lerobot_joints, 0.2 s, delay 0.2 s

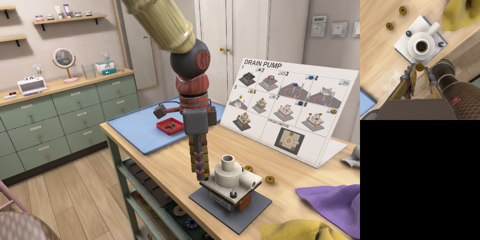R joints 2 8 35 102 0 35 40, 524 -18 101, 0 0 -100, -66 -75 0, 22. Torso joints 255. Camera 209 -385 466, 54 73 -42, 77 -63 -11
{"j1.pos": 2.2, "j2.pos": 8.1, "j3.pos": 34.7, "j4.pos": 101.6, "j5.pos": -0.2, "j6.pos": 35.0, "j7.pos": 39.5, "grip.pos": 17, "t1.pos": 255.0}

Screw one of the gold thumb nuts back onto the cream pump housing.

{"j1.pos": 2.0, "j2.pos": 8.5, "j3.pos": 34.6, "j4.pos": 101.0, "j5.pos": 0.3, "j6.pos": 35.0, "j7.pos": 83.6, "grip.pos": 24, "t1.pos": 255.0}
